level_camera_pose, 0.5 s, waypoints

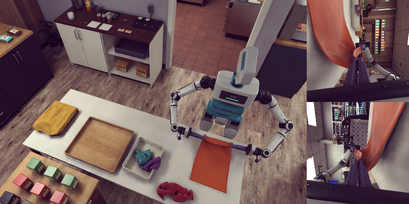R 421 1610 932, 94 9 -32, -5 99 13, 5. L 653 1609 853, -94 9 33, -12 -99 -8, 5. Base. Camera 1721, 0 77 64, 100 1 0
R605903483594509468495599513005 L663902463406509533488401492005 B500500500

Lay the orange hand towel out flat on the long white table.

R605903482594509468507589546000 L663902463406508532478412458004
